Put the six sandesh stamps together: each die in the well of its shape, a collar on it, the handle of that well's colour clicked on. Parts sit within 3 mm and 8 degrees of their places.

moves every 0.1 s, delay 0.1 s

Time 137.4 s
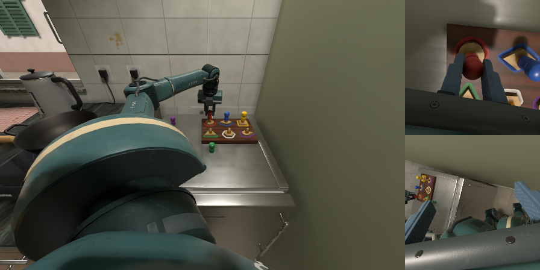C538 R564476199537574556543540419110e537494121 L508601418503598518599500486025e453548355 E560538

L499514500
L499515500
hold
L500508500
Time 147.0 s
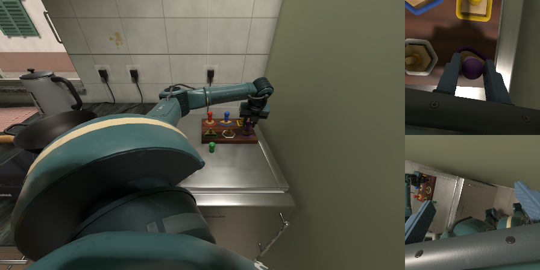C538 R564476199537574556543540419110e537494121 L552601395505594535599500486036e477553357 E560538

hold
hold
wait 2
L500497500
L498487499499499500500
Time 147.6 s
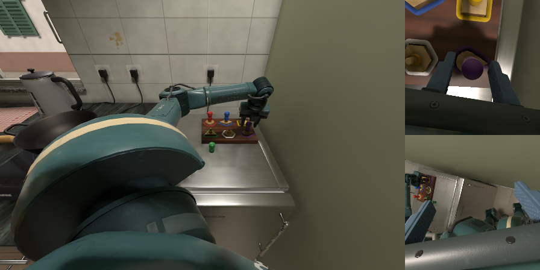C538 R564476199537574556543540419110e537494121 L552601395505594534599500486046e477553357 E560538

L495475498
L485464495499498500500
L473460492498498500500
L461466488497497500500
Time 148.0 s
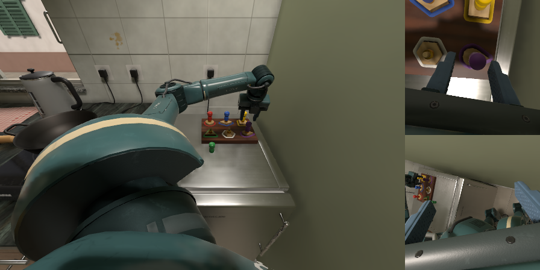C538 R564476199537574556543540419110e537494121 L548590393504594533599500488046e474550358 E560538

L452478486496497501500
L447489484497497501500
L446496483497497501500
L446502483497497500500
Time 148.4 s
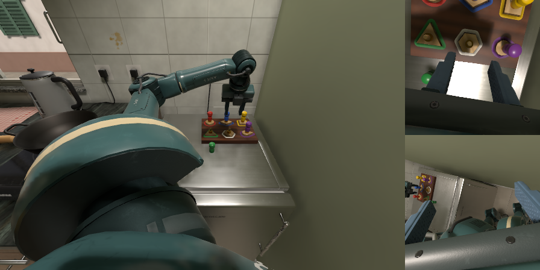C538 R564476199537574556543540419110e537494121 L528581387502595530600500492046e457546356 E560538

L445507484496497500500
L445510484496497501500
L446512483497498501500e452486471
L447514483497498500500
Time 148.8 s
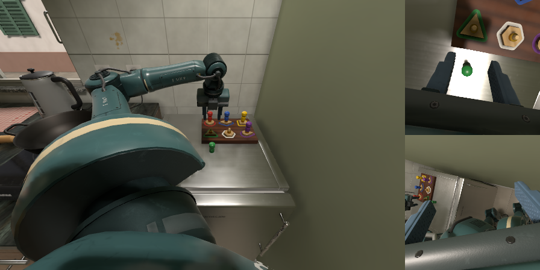C538 R564476199537574556543540419110e538494121 L505584380501597525600500496046e435540348 E560538

L448516484496497500500
L448518485496497500500
L449519485497497500500e466488459
L451519486497497500500e471490460
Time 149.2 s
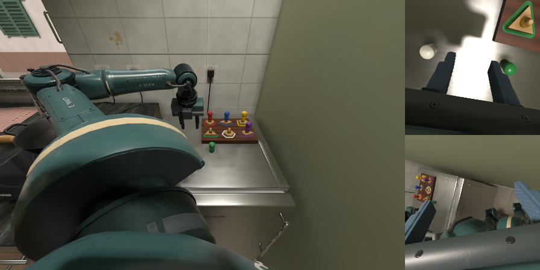C538 R564476199537574556543540419110e537494121 L483591374500598521600500500046e417534332 E560538

L456520487e479493465
L467517491498498501500e486494475
L480513495e491499485
L491507498e497499494
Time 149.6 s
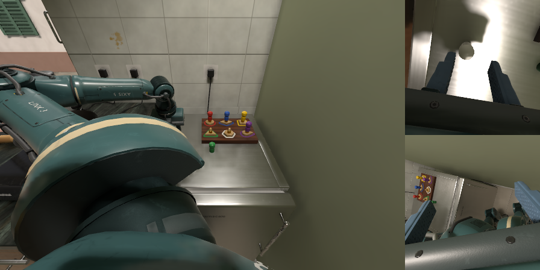C538 R564476199537574556543540419110e537494121 L467598369499598518600500504046e407530317 E560538

L497503499
hold
hold
L500509501
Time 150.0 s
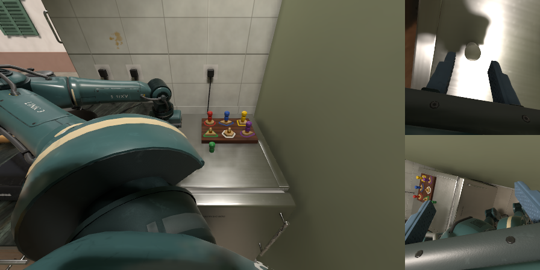C538 R564476199537574556543540419110e537494121 L465599368499598518600500504046e406530316 E560538

L500519502
L500526503
L500527503
L500522503
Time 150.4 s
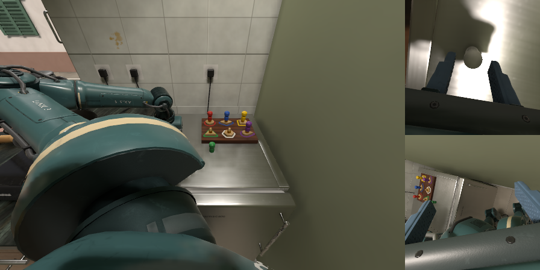C538 R564476199537574556543540419110e537494121 L465607369499598517600500504046e407530318 E560538

L500514503
L500507501
hold
hold
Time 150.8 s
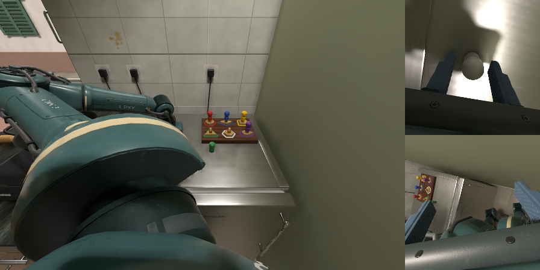C538 R564476199537574556543540419110e537494121 L465613370499598517600500504046e408530320 E560538

hold
L500500500500500500460
L500500500500500500460
L500500500500500500460
L500500500500500500466
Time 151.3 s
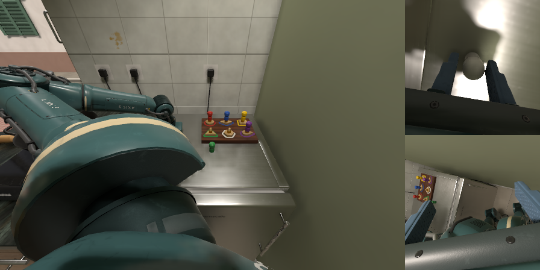C538 R564476199537574556543540419110e537494121 L465613370499598518600500504034e408530320 E560538

hold
hold
L505495502e500506502
L514488505e504506508
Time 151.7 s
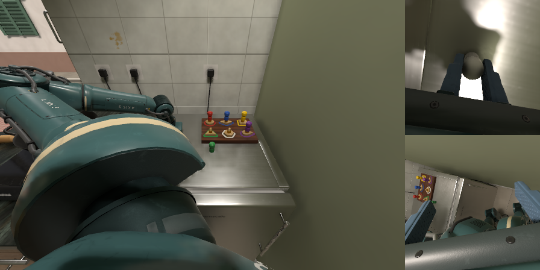C538 R564476199537574556543540419110e537494121 L465613370499598518600500504025e408530320 E560538

L528483509500502500500e510506518
L541482513500503500500e519508529
L551482516500504500500e529512538
L554484517500504500500e534513539
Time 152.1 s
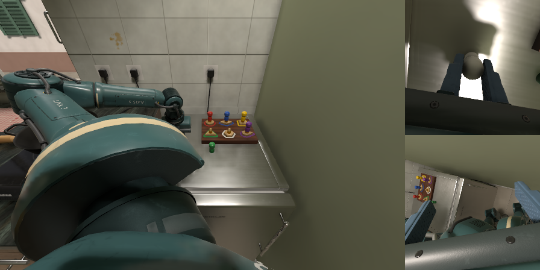C538 R564476199537574556543540419110e537494121 L473608373500598518600500502025e413534328 E560538

L554486517500505500500e537513537
L554488517500505500500
L554488518500504500500
L554489517500504500500
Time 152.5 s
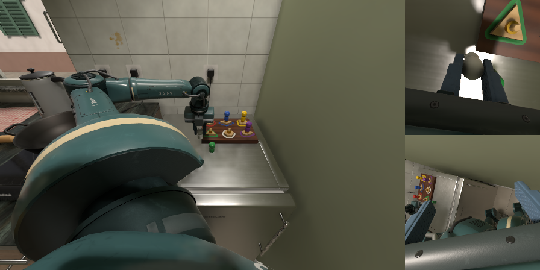C538 R564476199537574556543540419110e537494121 L498601381501598517600500495025e428539343 E560538

L553490517500504500500
L551492516501504499500
L543495514501503499500
L531498510501503500500
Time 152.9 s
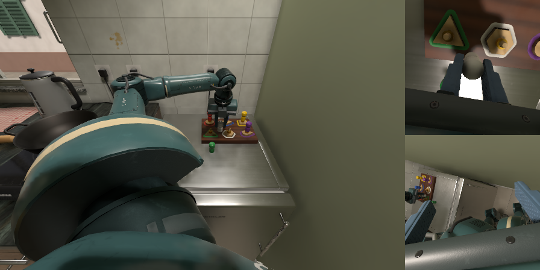C538 R564476199537574556543540419110e537494121 L521597388502599517599500489025e449544354 E560538

L518500506
hold
hold
hold
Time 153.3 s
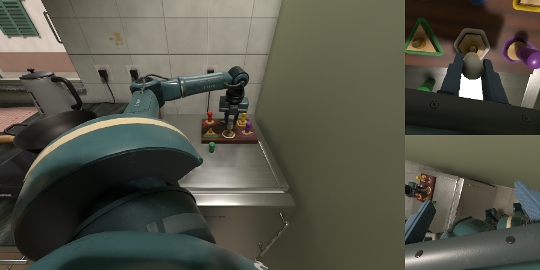C538 R564476199537574556543540419110e537494121 L530596391502598518599501486025e458546356 E560538

L500500500
L500500501
L501501505
L501502509
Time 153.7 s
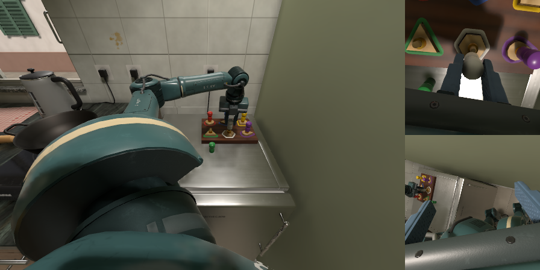C538 R564476199537574556543540419110e537494121 L530596391502598518599500486025e458546356 E560538

L501503508
L500504504
L500506501
L500508500
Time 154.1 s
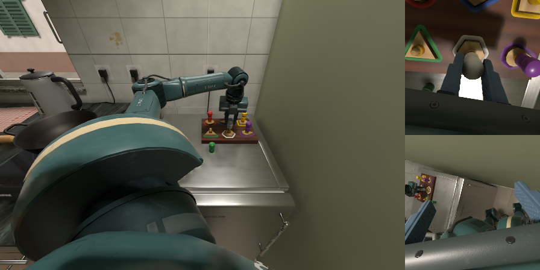C538 R564476199537574556543540419110e537494121 L530597394502598518599500486025e459547357 E560538

L500512500
L500514500
L500514500
L499514500
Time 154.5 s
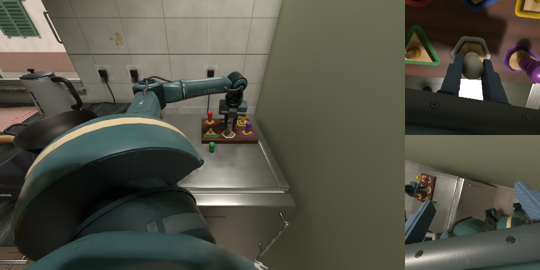C538 R564476199537574556543540419110e537494121 L530602394502598518599500487025e459547357 E560538

L499514500
L499513500
L499507500
L499502500
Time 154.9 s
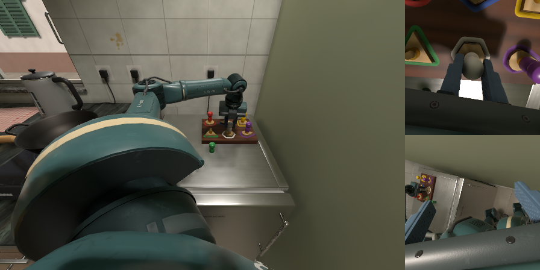C538 R564476199537574556543540419110e538494122 L530602394503598519599500487025e459548357 E560538

L499500500
hold
hold
hold
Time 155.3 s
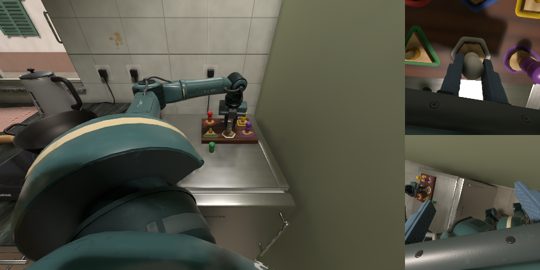C538 R564476199537574556543540419110e537494121 L530602394502598518599500486025e459548357 E560538

L499500500499500500521
hold
hold
hold
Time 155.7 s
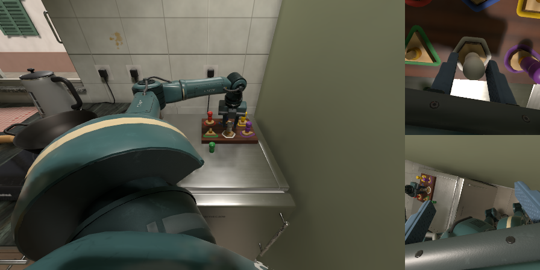C538 R564476199537574556543540419110e537494121 L530602394502598517599500486044e458548356 E560538

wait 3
L501499500
L500494499
L498485498501500500500
L493477491502500500500
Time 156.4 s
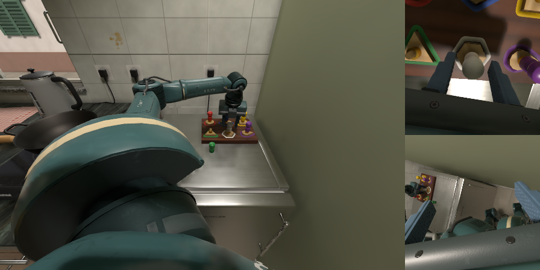C538 R564476199537574556543540419110e537494121 L530602394502599517599500486046e459547357 E560538

L486474481504500500500
L479478471505500499500
L474488465505500499500
L472500463505500499500
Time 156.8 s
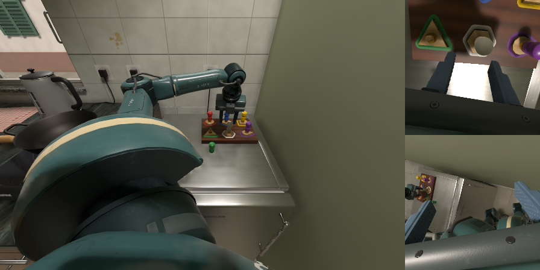C538 R564476199537574556543540419110e537494121 L524591386503597523599500486046e450544355 E560538

L472509463505500500500
L474517466504500500500
L478522472504500500500
L484523482503500499500
